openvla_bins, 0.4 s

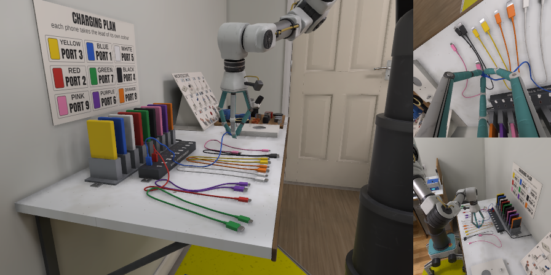R 91 -16 870, 5 88 47, -95 19 -26, 9, tips 0 -7 200, 10 6 201, -11 9 199. Base. Camera 286, -2 -97 -25

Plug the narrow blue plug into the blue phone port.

98 130 118 116 143 180 0 128 128 128 128 128 128 128 128 128 128 128 128
